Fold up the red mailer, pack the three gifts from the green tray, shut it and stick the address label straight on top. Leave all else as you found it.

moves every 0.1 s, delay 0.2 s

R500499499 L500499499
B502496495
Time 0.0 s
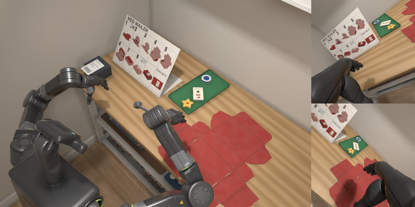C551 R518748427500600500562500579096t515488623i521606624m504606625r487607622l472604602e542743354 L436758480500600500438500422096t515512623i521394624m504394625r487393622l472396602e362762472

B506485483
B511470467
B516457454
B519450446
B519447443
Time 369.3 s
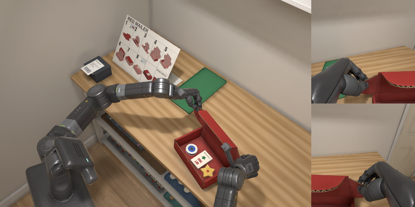C551 R590756393498583556598490518000t516539623i524550625m505552624r488552622l473550609e540740288 L554756458548582468433510426000t515460624i522449626m505448625r488447622l473451609e440748468

R492500501501516504500 L497501493496485502500
R492500502501515506500 L498501493495485502500t505466483i497520491r501507497
R492499502501514506500 L498501493494485502500
R492499502501514506500 L498501493494486502500
R492499503501514506500 L498501492494486502500
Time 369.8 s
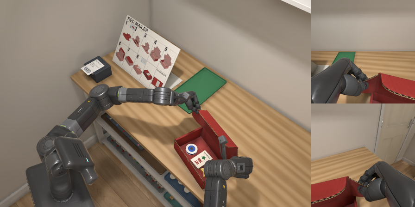C551 R587757393509582557599497489000t515539623i522551625m505552624r488552622l473550609e540738292 L552756456553581477457503410000t515460625i522449626m505447625r488447622l473451609e444746467

R493499503502514506500 L499501492494486502500
R492499503502513505500 L499501492494486502500e513495492
R492500503502512505500 L499501492495488501500
R494499502 L499500494497493500500t506466482m499506497
R496499502501503501500
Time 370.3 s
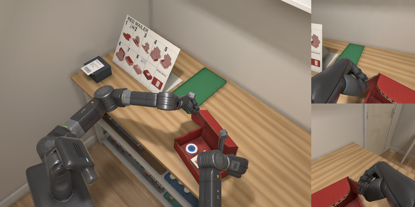C551 R584757394515581556593507464000t515539623i522551625m505552624r488551622l473550609e540736300 L551757453556581483482492402000t515461625i522449626m505448624r488448622l473451609e450744463

L500500498
hold
hold
R495499503501504502500e499496506 L500501495497495500500
R493500504502509504500 L500501492496490500500
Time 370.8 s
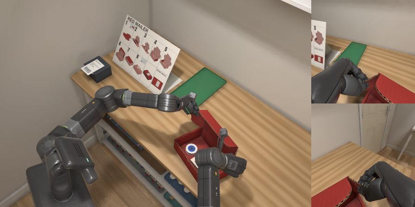C551 R584757394516581556592508461000t515539623i522551625m505552624r488551622l473550609e540736301 L551757453557581484484491402000t515461625i522449626m503448624r488448622l473451609e451744462

R492500505503511505500 L501501491495489500500
R492500506504511504500 L501501490495489499500
R492499507504511504500 L502501490494489499500
R492499507504511504500 L502501490495488499500
R492500507504511504500 L502501491495489499500
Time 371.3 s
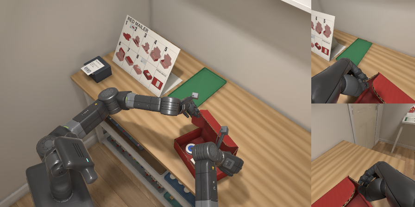C551 R582757395521580557583515447000t516539623i522552625m505551623r488550621l473550609e539735305 L551757450560579488501485401000t516461625i522448626m503448624r488450621l473451609e455744459

R492500507504511503500 L502501491495489498500
R493499507503510503500 L502501491495490498500i497522490m501505498
R494499507502507502500 L502501492496492499500
R495499505502504501500 L502501494
Ri497480490m500493497r500498499
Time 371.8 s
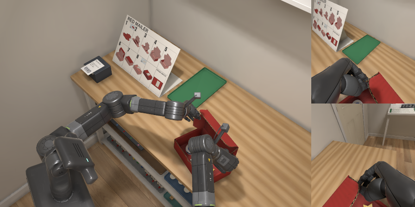C551 R580757397529578556570523432000t516539624i522552625m505552624r488549621l473550609e539735312 L552757447564577495520477405000t516461625i522448626m504448624r488450621l473451609e460744455

R497500503501499501500
hold
R497499503
R495500503501498500500 L500501496500501499500
R493501502502498498500 L499502494501501497500
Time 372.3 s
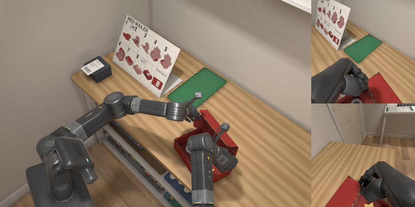C551 R580757398530577556568524430000t516539624i521552625m504552624r488549621l473550609e538735314 L552757447564577496523476406000t516461625i521448626m504448624r488450621l473451609e461744453

R492502501503498496500 L497503493501501495500
R491502501503498496500e501502494 L496504493501501495500
R491503501503498496500 L496505493502502495500t504465482m501505498r500503498
R491503501504498496500 L496504493502502495500
R491504500504498496500 L496505493501502495500
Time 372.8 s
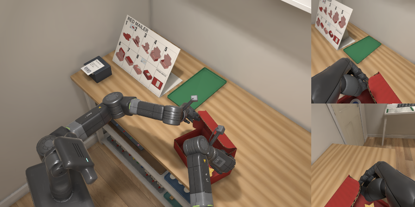C551 R578757397535573558569521431000t516539624i521553625m504552624r488549620l473550609e539736311 L551758446569572500522478405000t516461625i521448626m504448624r488450621l473451609e459747455

R491503501504498496500 L496504493501502495500
R492503501503498496500 L496504493502502495500
R492504501503498496500 L497505493502501495500e495504504
R491504501503498496500 L497505493502501495500
R491504500503498496500 L496505494502502496500t503465482m500505498r500502499
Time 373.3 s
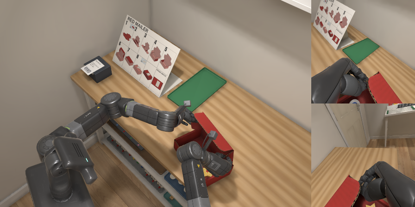C551 R575759396541567562571519432000t516539624i521553625m504552624r488549620l473550609e539739307 L548759444575566503520481404000t516461625i521448626m505448625r488450620l473451609e456750458

R492504500503498496500 L496505494502502495500
R492504501503498496500 L497505494502502495500
R492504501504498496500t502530485m501492496r500499500 L497505493502502495500
R492505501504498496500 L496505493501502496500
R492505501503498496500 L496505493502502495500
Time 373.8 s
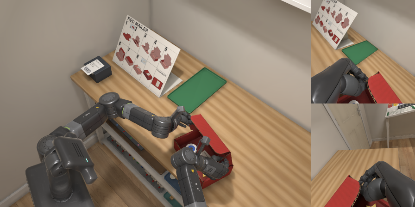C551 R573761394546561564572516433000t516539624i521553625m504552624r488549620l473550609e540741305 L546761443579560506519484403000t516460625i521447626m504448625r487450620l473451609e454752459

R492504501503498496500e500502497 L497505494502502495500
R492504501503498495500 L497505494502502495500
R492504501503498495500 L497505494502502495500
R492505501503498496500 L497506494502502495500
R493505501503498496500 L497506494502502495500
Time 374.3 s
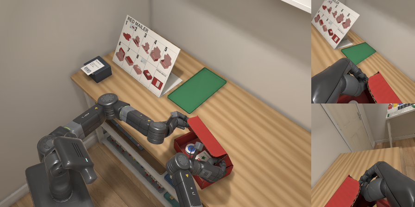C551 R571763393552553567574512433000t516539624i521553625m505552624r488548621l473550609e540744303 L544763442585552509518487402000t516460625i521447626m504448625r487450620l473451609e451756461

R493505501503498496500 L497506494502502495500
R493505501503498495500e500513497 L497506494502502496500
R493506501503498495500 L497506494502502496500
R493506501504498496500e499515497 L497507494502502495500
R493506501503498496500 L498506494502502495500e495512500
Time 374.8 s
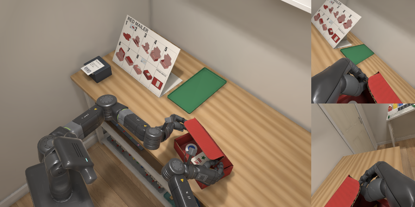C551 R569765392556546569574509434000t516539624i521553625m505552624r488548621l473550609e540747302 L542765441588546511517490402000t516460625i521447626m504448625r487450620l473451609e449758461

R493506500503498495500e499515497 L498506494502502495500
R493506500503498495500 L498506494503502495500t502465482e496515499
R494506501503498495500e498516497 L498507494503502495500
R494506501503497495500 L498506495502502495500e495515498
R494506501503497495500e497516497 L498506495502502495500
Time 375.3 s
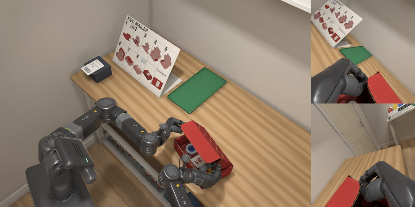C551 R567767391560537571575506434000t516539624i521553625m505552624r488548621l473550609e539755300 L540768440592536513516494402000t516460625i521447626m504448625r487450620l473451609e447765461

R494507501503498496500 L498507494503502495500e494517497
R494506501503498496500e497515499 L498506495503502495500
R494507501503498495500 L498507495502502495500
R494507501503498495500 L499506495503502495500e494513497
R494506502503498495500e496512499 L499506494503502495500
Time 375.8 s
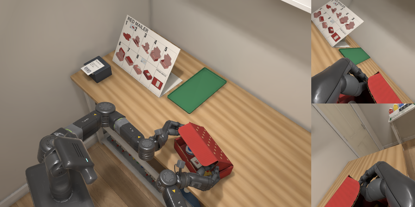C551 R565770390562529573576503435000t516539624i521553625m505552624r488549621l473550609e538760299 L538770439595528514516497401000t516460625i521447626m504448625r487450620l473451609e445771460

R494506502503498495500 L499506494503502495500r501501500
R495507502503498495500t500530485e495518498 L499507495502502495500e494513497
R495505502503498496500 L500505496502502496500
R496503502 L500503496
hold
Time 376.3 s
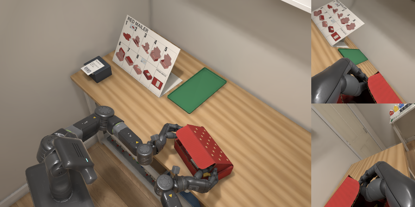C551 R564773389564519574576499435000t516539624i521553625m505552624r488549621l473550609e536768298 L537773438597519516516501401000t516460625i521447626m504447625r488450621l473451609e441777459

L501500496
hold
Rt500527487i498482492m500492496r500500501 Lt501469484i498522490m500505498
R498500502t499522491i498485494m500494497r500501501e498505499 L501500497t500474488i498519492m500503499r500501500e498505499
R498501501t498518493i498487495m500495497 L500500498t499478490i498517493m500502499r499500500
R498501500t498515494i499488495e497510496 L499500499t499480492i499516494e495508498
R499501499t499513495i501491497m500496498 L499499500t499482493i500514495m500501500r500501500
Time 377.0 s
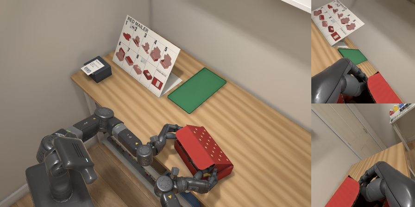C551 R564773389564518575576499435000t514538624i519553626m505552624r488550622l473550609e535769297 L537774438597518515516501401000t515460624i519446626m504447625r488449621l473451609e441779458

Rt500512496 Lt501484494i503513496
Rt499511496m500497499 L500499499t501484495m500501500
Ri500492497 Lt500485495i500512496
Rt499510497m500498499 Lt500485495
Ri500493497 Li499511496
R499500501t499509497e498505500 Lt500493498i500505499m500501500e498505498
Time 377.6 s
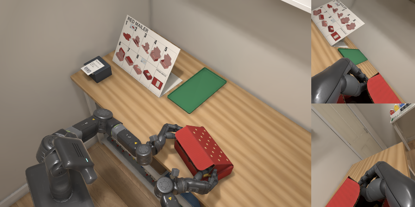C551 R564773389564518575576499435000t514537624i520552626m504552624r488550622l473550609e535771296 L537774439597519515515501401000t514462625i520448626m504447626r487449622l473451609e440780458

Lt501500500i501500500m500501500r500501500
R499500500e497507499 Lt500501500i500499500m500499500r500499500l500499500e499507496
Rt500509497 L501499498t500501500m500498500r500498500l500498500
Lt499501500i500496501m500497500r500496500l500497500
Lt499502500m500496500r500496500l500496500
Lt499507499i500487500m500492500r500492500l500490500
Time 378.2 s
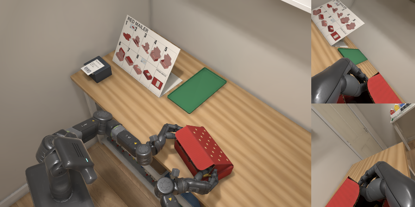C551 R564773389563518575577499436000t514537624i520552625m504552624r488550622l473550609e534773296 L537774438597519514515501401003t515464626i521447626m504446626r487448622l473451609e439783457

Lt500505499i500494497m500495500r500492500
Lt501502499i500490497l500494500
Li500498499l500494500
Li500500501
Li500504501
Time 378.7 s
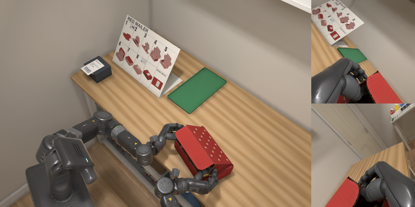C551 R564773389563518575577499436000t514537624i520552625m504552624r488550622l473550609e534773296 L537774438597519514514501401017t515469625i521436625m504439626r487438622l473440609e439783457

L497498500
Re498506500 L495497499e496505499
R499501500 L491496498e493510497
L486495498e490513496
L483494499e488514497
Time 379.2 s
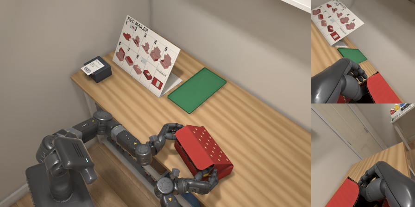C551 R564773389563518575577499436000t514537624i520552625m504552624r488550622l473550609e534774296 L536773438597518514514501401015t515468624i521438626m504439626r487438622l473436609e439783457

L482495500e487515496
Rt500510497i500494498m500499500 L485495502500502501500
L490495506500505503500
L493494510501508506500
L494493512501510508500
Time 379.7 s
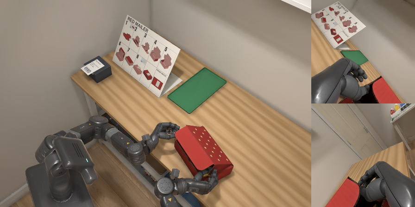C551 R564774389563518575577499436000t514537624i520552625m504552624r488550622l473550609e533775296 L529771438597519513513501401015t515468624i521438626m504439626r487438622l473436609e432789456

L493492514501512510500
L492492515501512510500
L494491514501512510500
L497490512502512510500
L501488511503512511500
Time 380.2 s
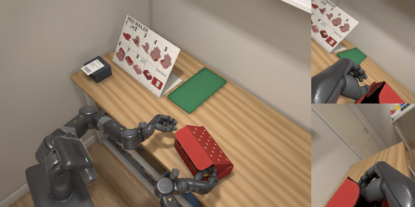C551 R564774389563518575577499436000t515537624i521552626m504552624r488550622l473550609e533775296 L525769444594533496495503400015t515468624i521439626m504439626r487438622l473436609e421781465

L504486510504512511500
L507484509505512511500
L508483508505511510500
L508483507505511510500
L508483507505511510500
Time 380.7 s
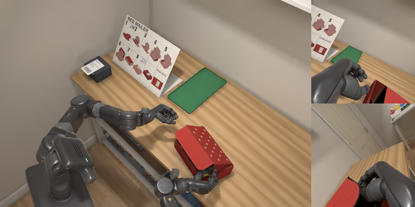C551 R564774389563519575577499436000t515537624i521552626m504552624r488550622l473550609e533775296 L527763449582553478471506405014t515468624i521439626m504439626r487438622l473436609e416767472

L508483507506511511500
Rt501510497 L509484506506511511500
L511487503506512510500
L514493498506512508500e516486499
L516496495507512508500
